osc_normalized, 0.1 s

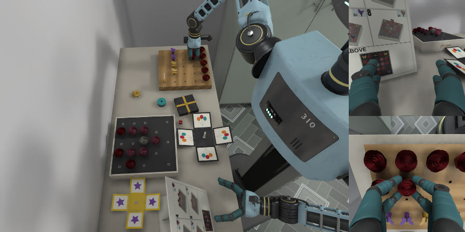R 48 -651 819, 0 0 -100, 34 94 0, 19, tips 19 -17 131, 19 18 131, -19 18 131, -19 -18 131. L 274 63 816, 80 -54 -26, -56 -83 0, 112, tips 19 66 131, 19 -66 131, -19 -66 131, -19 66 131. Base. Camera 483 142 1642, -20 -49 -85, -92 39 -1

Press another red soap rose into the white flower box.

[0.000, 0.000, 0.000, 0.000, 0.000, 0.000, 0.80, 0.000, 0.020, 0.003, 0.000, 0.000, 0.000, 0.000, -0.010, 0.006, 0.000, 0.013, 0.006, 0.000, 0.000, 0.000, 0.000, 0.000, 0.000, -1.00, 0.000, 0.000, 0.000, 0.000, 0.000, 0.000, 0.000, 0.000, 0.000, 0.000, 0.000, 0.000, 0.000, 0.000, 0.000]
